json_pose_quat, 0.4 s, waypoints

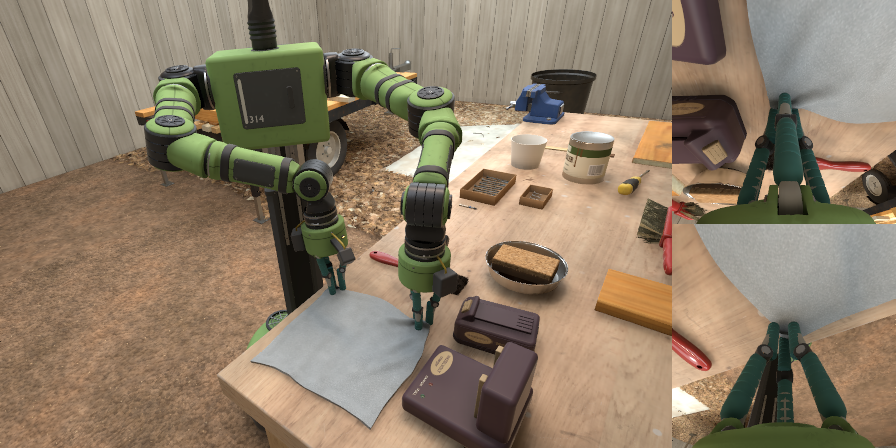R 480 96 15, 8 9 -99, 78 -63 1, 13. L 606 238 15, 1 0 -100, -16 -99 0, 13. Camera 1127 65 529, -87 6 -50, 11 99 -8
{"right": {"position": [0.480, 0.096, 0.015], "rotation": [0.024, -0.900, -0.431, -0.058], "gripper": 0.013}, "left": {"position": [0.606, 0.238, 0.015], "rotation": [0.000, 0.997, -0.079, 0.003], "gripper": 0.013}}

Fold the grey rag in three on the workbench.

{"right": {"position": [0.487, 0.091, 0.010], "rotation": [0.027, -0.900, -0.431, -0.054], "gripper": 0.004}, "left": {"position": [0.612, 0.234, 0.011], "rotation": [-0.003, 0.997, -0.079, 0.000], "gripper": 0.004}}
